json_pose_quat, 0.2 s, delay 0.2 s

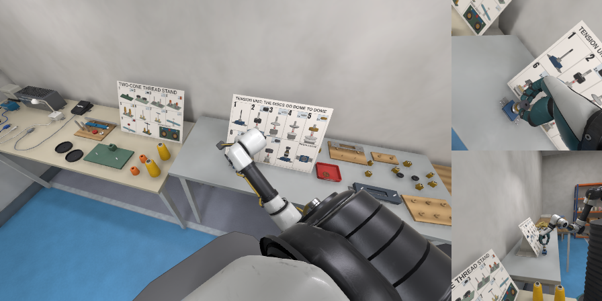R 424 -345 93, 0 0 -100, 90 -44 0, 17, tips 15 31 124, 24 61 125, 6 65 125, -10 43 56, -22 42 51. Base. Head -32 50. Camera 57 -45 688, 54 -34 -77, -53 -85 0
{"arm": {"position": [0.424, -0.345, 0.093], "rotation": [0.002, -0.849, -0.529, -0.002], "gripper": 0.017, "thumb": [0.015, 0.031, 0.124], "index": [0.024, 0.061, 0.125], "middle": [0.006, 0.065, 0.125], "ring": [-0.010, 0.043, 0.056], "little": [-0.022, 0.042, 0.051]}, "base": [0.000, 0.000, 0.000], "head": [-0.560, 0.873]}

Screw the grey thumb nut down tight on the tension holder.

{"arm": {"position": [0.425, -0.346, 0.094], "rotation": [0.002, -0.916, -0.401, 0.001], "gripper": 0.003, "thumb": [0.016, 0.044, 0.120], "index": [0.023, 0.055, 0.122], "middle": [0.006, 0.058, 0.122], "ring": [-0.011, 0.043, 0.055], "little": [-0.021, 0.042, 0.051]}}
